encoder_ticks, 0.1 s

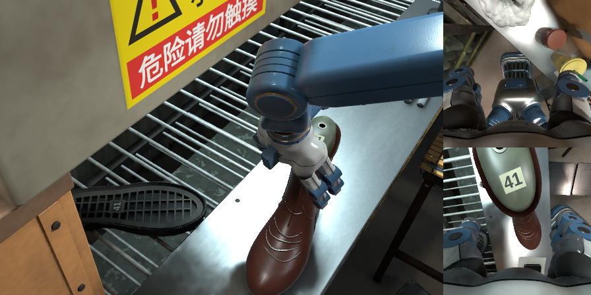R joints -24 -25 -71 116 -63 70 -148, 95 -581 173, -26 -23 -94, -56 83 -4, 108, tips 0 -66 116, 15 65 118, -15 65 118. L joints -34 45 -5 49 -14 96 120, 516 -32 329, 0 0 -100, 0 -100 0, 115, tips 0 72 116, 15 -71 117, -15 -71 117. Torso joints 24. Camera 283 -133 682, -11 -70 -71, -99 14 2
1779,1762,1235,3365,1333,2841,368,108,0,-66,116,15,65,118,-15,65,118,1664,2562,1996,2611,1888,3135,3414,115,0,72,116,15,-71,117,-15,-71,117,24

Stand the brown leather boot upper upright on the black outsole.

1748,1837,1181,3413,1276,2803,435,110,0,-67,116,15,66,118,-15,66,118,1664,2563,1996,2610,1888,3136,3414,115,0,72,116,15,-71,117,-15,-71,117,24
